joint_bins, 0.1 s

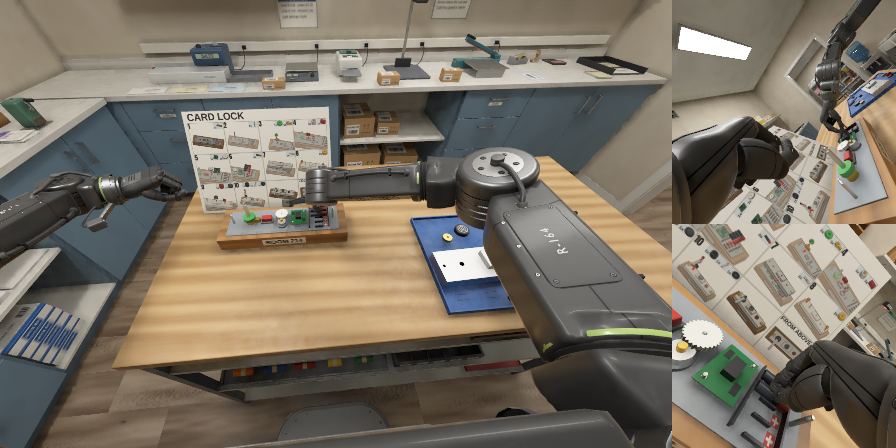R joints 90 14 -108 82 48 -62 86, 617 5 72, 8 0 -100, 100 0 8, 0, tips 12 36 104, 20 40 105, 5 42 104, -8 35 49, -18 34 45. L joints 79 59 -93 57 -3 68 76, 596 321 171, 29 -62 -73, -24 69 -68, 0, tips 29 -54 85, 17 -35 54, 4 -34 54, -8 -32 49, -19 -32 46. Torso joints 779. Base. Head -5 48. Camera 131 -5 547, 67 -6 -74, -9 -100 0

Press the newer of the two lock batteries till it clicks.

128 128 128 128 128 128 128 0 128 128 128 128 128 128 128 128 128 128 128 128 128 128 128 128 128 128 128 128 128 128 0 128 128 128 128 128 128 128 128 128 128 128 128 128 128 128 128 128 128 128 128 128
